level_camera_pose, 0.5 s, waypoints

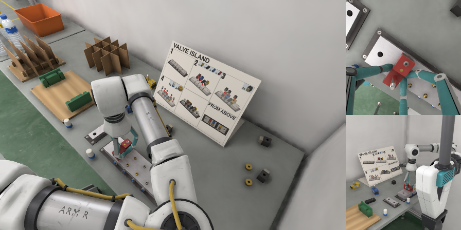R -161 630 375, -2 100 3, 81 3 -59, 18, tips 0 -31 198, 1 6 197, -8 5 196. Base. Camera 696, 2 75 66, 100 -2 0
R460657344498600503581503441018t500500500i500500500m500500500 B500500500

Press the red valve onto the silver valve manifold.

R460658344499600503581502441021t500539486i494471491m509477492
